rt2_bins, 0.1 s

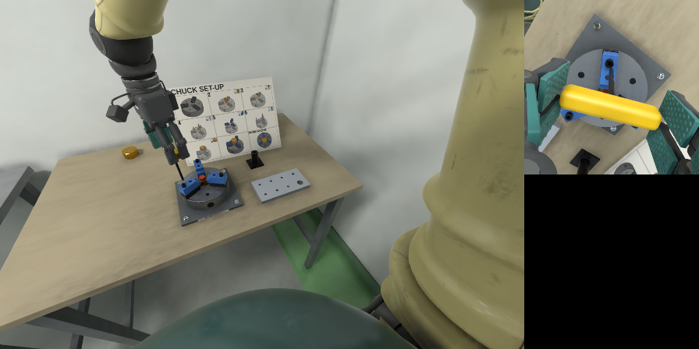R 580 49 237, 1 0 -100, 92 40 0, 79. Base. Head -21 44. Camera 127 -30 523, 67 -26 -69, -36 -93 0

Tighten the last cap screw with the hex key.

0 132 126 129 129 129 170 96 128 128 128 128 128
